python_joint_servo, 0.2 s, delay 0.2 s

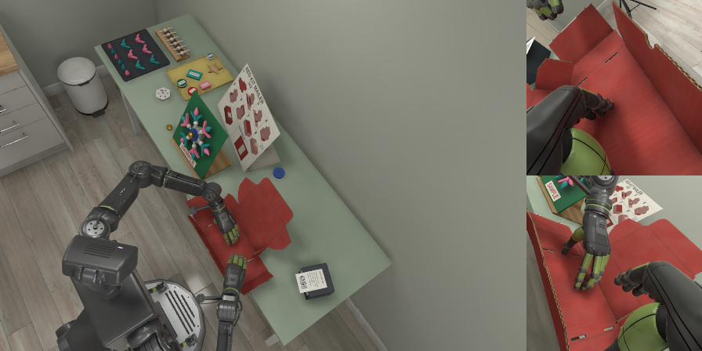R joints 19 36 -14 139 54 -75 4, 393 -107 965, 25 27 -93, 64 68 36, 96, tips 15 -11 123, 21 105 125, 4 105 126, -13 106 122, -28 104 103. L joints 69 38 -77 91 101 -61 -48, 469 75 866, 1 -2 -100, 2 100 -2, 96, tips 16 9 123, 21 -105 125, 4 -106 125, -12 -107 122, -28 -103 103. Torso joints 397. Base. Camera 171 -390 2444, 34 33 -88, 82 -57 10
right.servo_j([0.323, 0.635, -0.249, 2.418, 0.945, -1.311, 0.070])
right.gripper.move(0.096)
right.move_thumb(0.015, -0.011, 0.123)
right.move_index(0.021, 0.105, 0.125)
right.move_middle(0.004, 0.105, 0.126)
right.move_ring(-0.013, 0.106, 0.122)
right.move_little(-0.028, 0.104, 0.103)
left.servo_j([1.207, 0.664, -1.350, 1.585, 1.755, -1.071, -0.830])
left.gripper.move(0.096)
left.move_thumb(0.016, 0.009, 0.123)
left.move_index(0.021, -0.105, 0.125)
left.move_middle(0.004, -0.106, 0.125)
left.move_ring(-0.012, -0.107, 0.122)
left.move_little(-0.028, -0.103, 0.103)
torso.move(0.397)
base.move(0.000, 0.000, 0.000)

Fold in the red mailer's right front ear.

right.servo_j([0.212, 0.656, -0.248, 2.423, 0.962, -1.218, -0.029])
right.move_thumb(0.015, -0.012, 0.124)
right.move_index(0.021, 0.105, 0.124)
right.move_middle(0.004, 0.107, 0.126)
right.move_little(-0.028, 0.105, 0.102)
left.servo_j([1.210, 0.650, -1.372, 1.572, 1.729, -1.082, -0.811])
left.gripper.move(0.084)
left.move_thumb(0.015, 0.008, 0.123)
left.move_index(0.021, -0.106, 0.124)
left.move_middle(0.003, -0.099, 0.127)
left.move_ring(-0.012, -0.106, 0.122)
left.move_little(-0.028, -0.104, 0.102)
